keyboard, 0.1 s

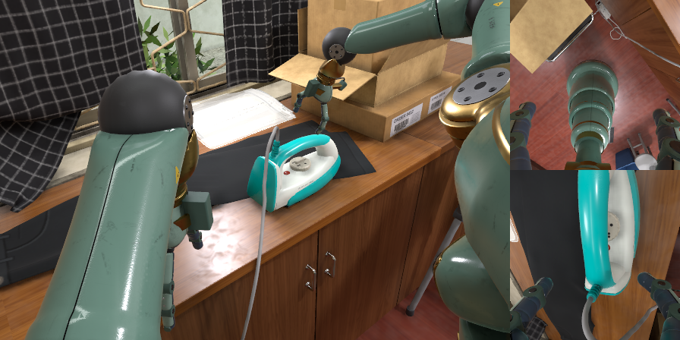R 88 388 779, -33 93 17, 55 33 -77, 64, tips 0 -38 97, 0 37 97. L -87 298 271, 0 100 0, 14 0 99, 83, tips 0 50 96, 0 -49 97. Camera 1357, -3 55 84, 100 6 0

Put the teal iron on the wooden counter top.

R> d1
